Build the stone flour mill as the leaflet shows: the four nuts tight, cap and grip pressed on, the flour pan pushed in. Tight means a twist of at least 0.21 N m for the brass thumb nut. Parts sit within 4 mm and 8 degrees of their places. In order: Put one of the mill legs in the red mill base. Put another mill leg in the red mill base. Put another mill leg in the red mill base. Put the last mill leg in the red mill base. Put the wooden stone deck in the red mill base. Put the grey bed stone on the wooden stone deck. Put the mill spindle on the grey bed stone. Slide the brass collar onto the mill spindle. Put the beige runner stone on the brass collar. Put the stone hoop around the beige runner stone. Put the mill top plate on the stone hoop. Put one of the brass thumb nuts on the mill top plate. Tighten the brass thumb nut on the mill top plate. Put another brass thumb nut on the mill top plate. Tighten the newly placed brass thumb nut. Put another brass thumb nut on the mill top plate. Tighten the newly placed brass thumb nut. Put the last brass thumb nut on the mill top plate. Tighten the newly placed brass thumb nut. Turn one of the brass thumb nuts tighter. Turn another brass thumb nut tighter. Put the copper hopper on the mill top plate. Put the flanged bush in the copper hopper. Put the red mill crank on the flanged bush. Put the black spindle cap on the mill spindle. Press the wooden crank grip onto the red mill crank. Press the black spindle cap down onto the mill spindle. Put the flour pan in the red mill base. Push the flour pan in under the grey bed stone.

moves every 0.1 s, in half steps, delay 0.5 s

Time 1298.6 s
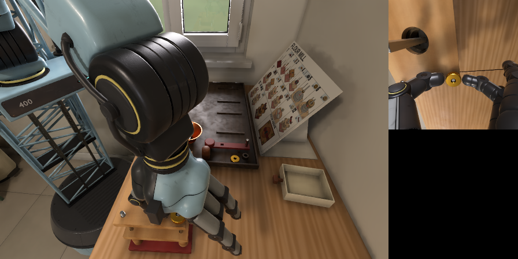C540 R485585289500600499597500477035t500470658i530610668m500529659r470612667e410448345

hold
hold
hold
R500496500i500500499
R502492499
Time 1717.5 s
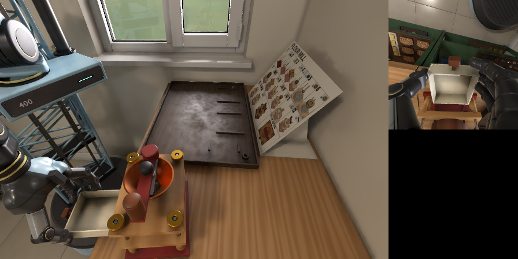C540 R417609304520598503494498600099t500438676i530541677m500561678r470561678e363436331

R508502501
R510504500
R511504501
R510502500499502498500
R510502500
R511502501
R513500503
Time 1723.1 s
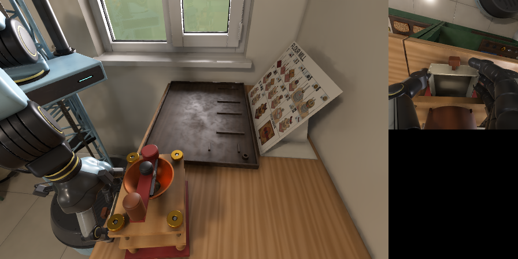C540 R441611305521598502495499600096t500440676i530539678m500559678r470559678e380441331

R500500500
hold
hold
hold
hold
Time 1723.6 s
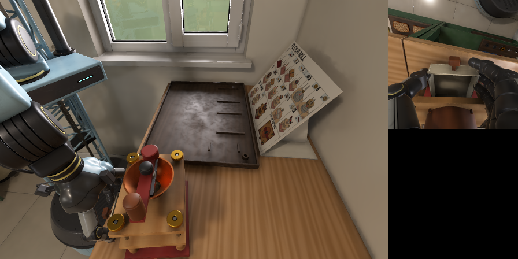C540 R441611305520598502495499600096t500440676i530539678m500559678r470559678e381441332

Rt500524498m500479499r500481499
Rt500512500m500490500r500491500
Rt500499500m500500501r500500501
Ri500501500m500501500r500501500
hold
Rt500499500i500502500m500501500r500501500
Ri500503500m500501500r500501500
Rt500495500i500507500m500505500r500505500
Rt500491500i500513500m500507500r500508500
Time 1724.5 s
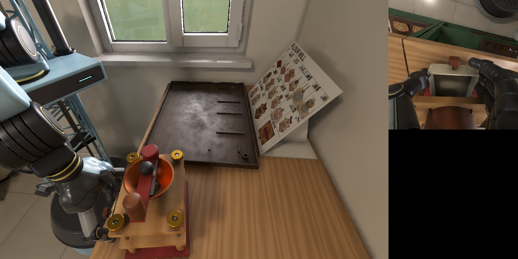C540 R441611305521598502495499600099t500439676i530539678m500561678r470560679e380441331

Rt500489500i500519501m500510500r500511500
Rt500494500i500519500m500506500r500507499
Rt500499500i500516500m500502500r500503499
Rm500499500r500499500
Rm500498500r500498500
Ri500502500m500497500r500497500
Rm500498500r500497500
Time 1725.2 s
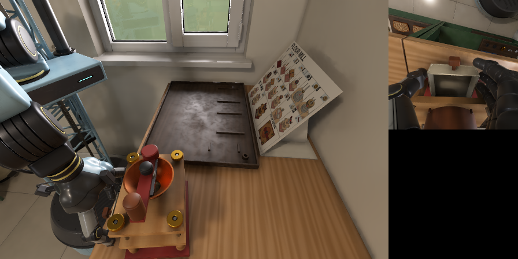C540 R441611305520598502495499600114t500431676i530552678m500568678r470569679e381441331

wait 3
R496500498
R493500498
R489500499
R486500499
R486500499
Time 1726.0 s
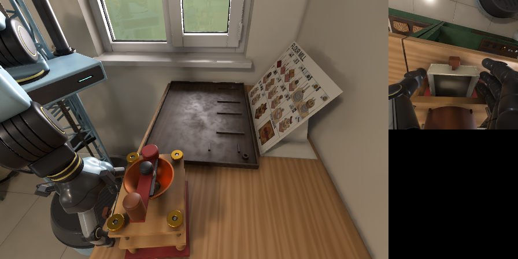C540 R441611305520598502495499600115t500430676i530568678m500569678r470568678e381441331

R487500500
R488500502
R487498500
R487498500
R487500500
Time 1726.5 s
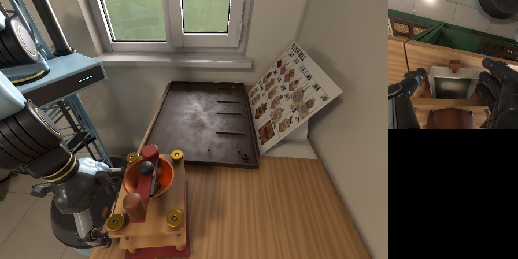C540 R439611305520598502495499600115t500430676i530568678m500569678r470568678e379441331

R489500499
R489500499
R489500499
R489500499
R489500499
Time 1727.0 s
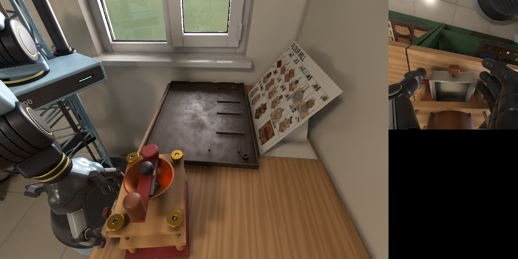C540 R436611305520598502495499600115t500430676i530568678m500569678r470568678e377440331

R489500499
R489500499
R489500499
R487500500
R486500499
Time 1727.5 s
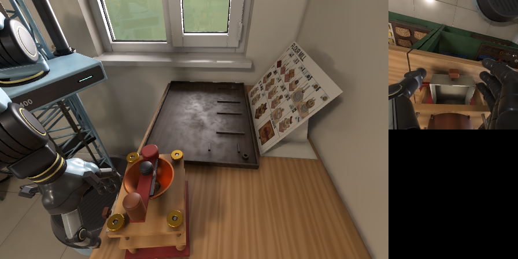C540 R433611305520598502495499600115t500430676i530568678m500569678r470568678e375440330

R487500497
R489500499
R490500500
R489500499
R489500499
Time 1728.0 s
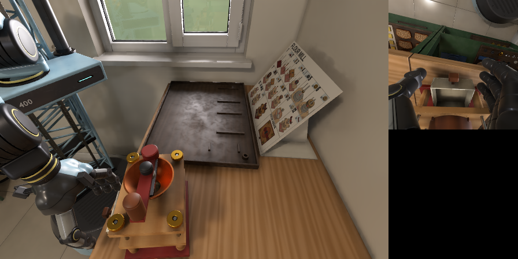C540 R430611305520598502495499600115t500430676i530568678m500569678r470568678e373440330

R489500499
R490500500
hold
hold
hold
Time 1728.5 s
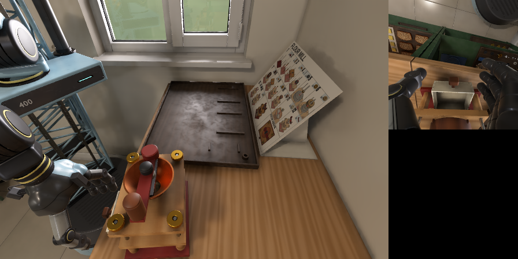C540 R427611304520598502495499600115t500430676i530568678m500569678r470568678e370439329

R497500500t500502500i500497500m500497500r500497500
R494500499t500506500i500494500m500494500r500494500
R490500500t500509500i500491500m500490500r500491500
R486502499t500510500i500489500m500489500r500489500
R482502494t500508500i500488500m500488500r500488500
R481504490t500506500i500488500m500488500r500488500
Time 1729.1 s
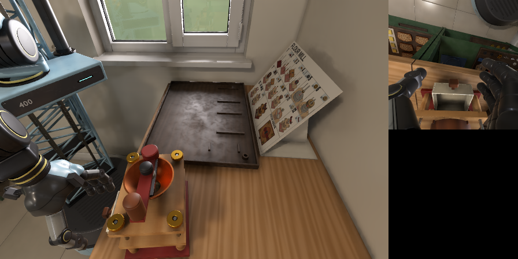C540 R425611304520598502495499600115t500430676i530568678m500569678r470568678e369439329

R487504484t500506500i500488500m500488500r500488500
R495506481t500507500i500488500m500488500r500488500
R498506478t500508500i500488500m500489500r500488500
R498506478t500509500i500489500m500489500r500489500
R500504482t500510500i500495500m500495500r500495500
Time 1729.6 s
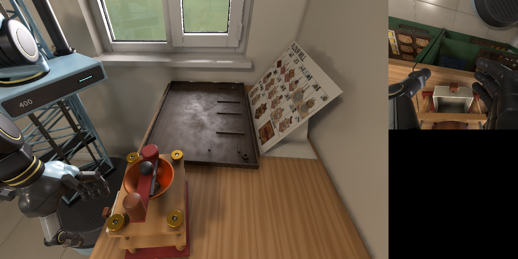C540 R422612303520598502495499600091t500440676i530554678m500554678r470554678e367439329

R503502485t500511500i500496500m500495500r500496500
R502502490t500512500
R501502494t500502500i500497500r500497500
R500500497t500509498i500494499m500494499r500493499
Rt500502500i500499500m500499500r500499500
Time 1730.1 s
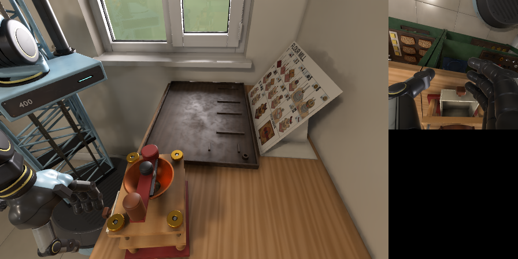C540 R421613298520598502495499600065t500450676i530537678m500538678r470538678e365441326

Rt500503500m500499500r500499500
R500500500t500501500i500503500m500502500r500503500
Rt500501500i500502500m500502500r500502500
hold
R503502500
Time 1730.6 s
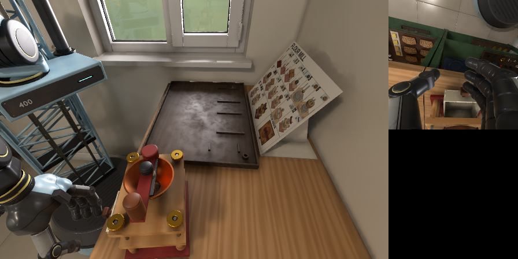C540 R421614296520598502495499600049t500461675i530532678m500533678r470532678e365442324

R506502501
R507500502
R510498502
R510498502
R511500501
R512500498
R513500500
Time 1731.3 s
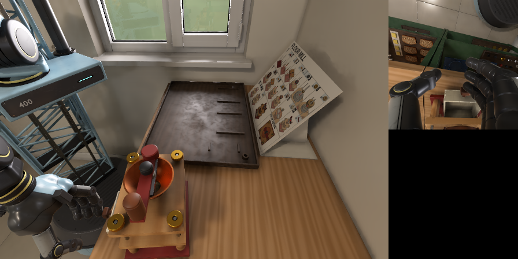C540 R422614296520598502495499600049t500463675i530534678m500534678r470534678e365442324

R513500500
R511500501
R511500501
R511502501
R514502501
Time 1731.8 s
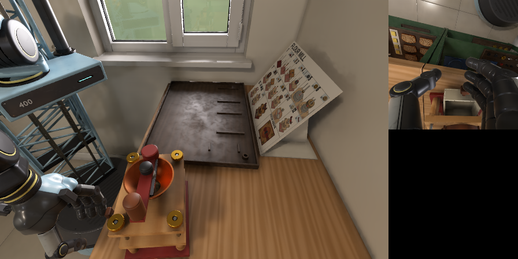C540 R424614296520598502495499600049t500463675i530534678m500534678r470534678e367442324

R513500500
R513498500r500500501
R511498501
R511498501
R513500500
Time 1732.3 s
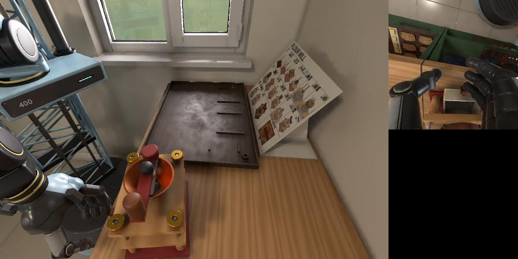C540 R427614297520598502495499600049t500463675i530534678m500534678r470534678e369443325

R514500499
R513502500
R510500500
R511500501r500500499
R514500501
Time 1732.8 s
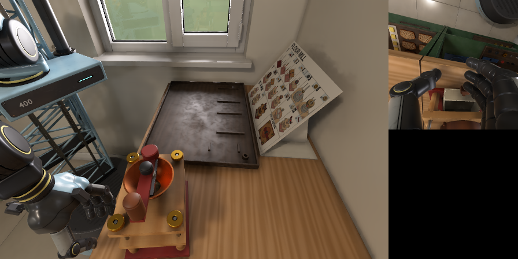C540 R431614297520598502495499600049t500463675i530534678m500534678r470535679e372443325

R513500500
R510500500
R507498499
R508500501e515498509
R508500501e515498509
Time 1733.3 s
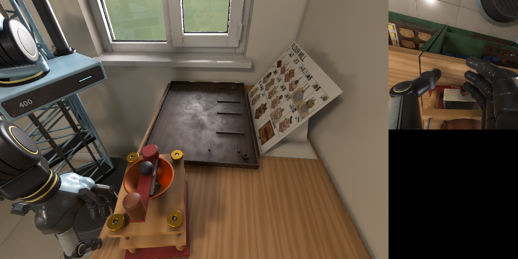C540 R434614297520598502495499600049t500463675i530534678m500534678r470534678e374444325

R508500501e511500504
R504500499e506500501
R504500499e504502499
R506500501e503502500
R506500501e504502502
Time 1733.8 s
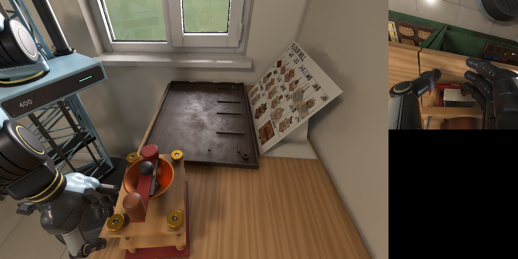C540 R436614297520598502495499600049t500463675i530534678m500534678r470534678e376444326

R507500502e504500502
R507498502r500501501e504500502
R500500500
R498500501
Rr500503501
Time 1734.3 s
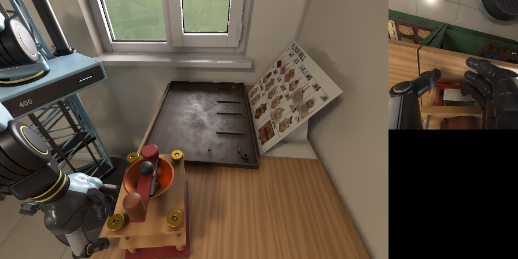C540 R438614297520598502495499600049t500463675i530534678m500534678r470534678e378444326

hold
hold
Rr500503500
hold
hold
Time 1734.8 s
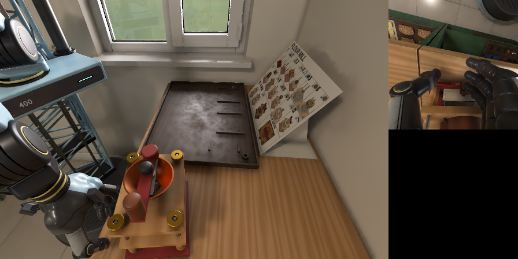C540 R438614297520598502495499600049t500463675i530534678m500534678r470534678e378444326

R501498502
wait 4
Rr500501500
R503500500
R504498499
hold
R506500501r500501500
hold
R500500500500500500500
hold
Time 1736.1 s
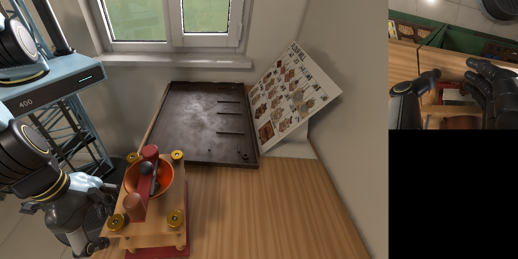C540 R438614297520598502495499600049t500463675i530534678m500534678r470535678e378444326

hold
hold
hold
hold
R494498499500502500500t500499500i500502500m500502500r500502500
R484496500t500496500i500505500m500505500r500506500
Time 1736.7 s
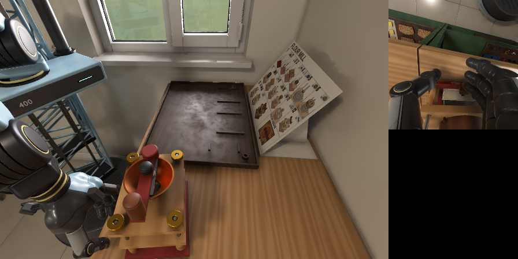C540 R438614297520598502494499600049t500463675i530534678m500534678r470535678e378444326

R467492498t500492500i500509500m500508500r500511500
R455488498t500489500i500511500m500511500r500511500
R444482501t500488500i500512500m500512500r500511500
R442476511500502500500t500487500i500512500m500512500r500510500
R450470528498504501500t500487500i500512500m500512500r500511500
R463464540500506503500t500487500i500512500m500512500r500511500
R479460550501506502500t500487500i500512500m500512500r500511500
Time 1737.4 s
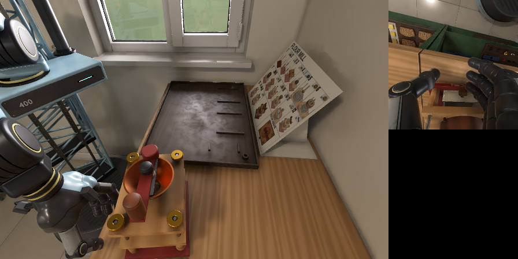C540 R433613297520598502495499600058t500458675i530540678m500540678r470542678e376443327

R489456553501506502500t500488500i500512500m500512500r500512500
R493456555501508502500t500488500i500512500m500512500r500512500
R491454556500508503500t500488500i500511500m500512500r500512500
R490454554498508501500t500486500i500511500m500511500r500511500
R489454553500506500500t500488500i500511500m500511500r500511500
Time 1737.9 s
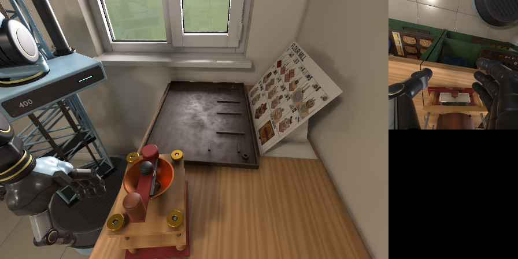C540 R421605303520598501498500600094t500441676i530558678m500558678r470558678e366436333

R490456554501506502500t500489500i500512500m500511500r500511500
R490458554501506502500t500489501i500511500m500511500r500512500
R492462550501506502500t500490501i500509500m500509500r500510500
R490468542501506502500t500494500
R494476528t500496499
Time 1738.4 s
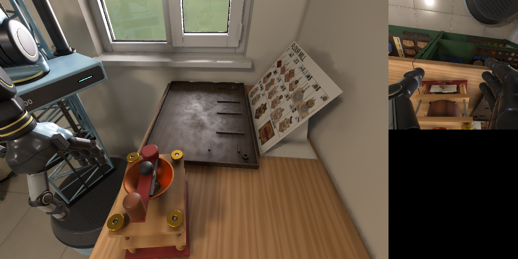C540 R419595315519598499505501600125t500425676i530574678m500574678r470574678e363425351

R495484519
Rr500499500
hold
hold
hold
